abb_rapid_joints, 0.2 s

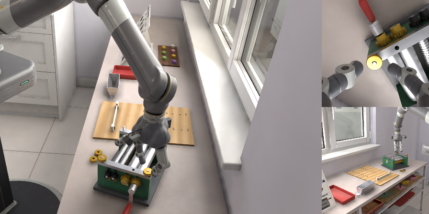R joints -40 55 -49 90 28 67 163, 661 86 163, 0 0 -100, -92 40 0, 39, tips 0 -32 175, 30 125 157, 0 31 178, -30 125 157. Torso joints 781. Base. Camera 961 -597 858, -32 78 -54, 89 44 10
MoveAbsJ [-40.3,54.5,-48.5,90.1,28.4,67.2,162.5], vmax, fine, tool0;
g_MoveTo 39.4;
Set_thumb [0.0,-32.1,175.4];
Set_index [30.3,124.8,156.8];
Set_middle [0.0,30.6,178.2];
Set_ring [-30.3,124.6,156.9];
Set_torso [780.8];
Set_base [0.0,0.0,0.0];

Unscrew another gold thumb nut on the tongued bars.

MoveAbsJ [-40.0,55.1,-48.2,90.1,29.0,66.6,162.3], vmax, fine, tool0;
g_MoveTo 34.1;
Set_thumb [0.0,-29.5,174.9];
Set_index [30.3,122.8,158.3];
Set_middle [0.0,24.6,176.7];
Set_ring [-30.3,122.7,158.3];
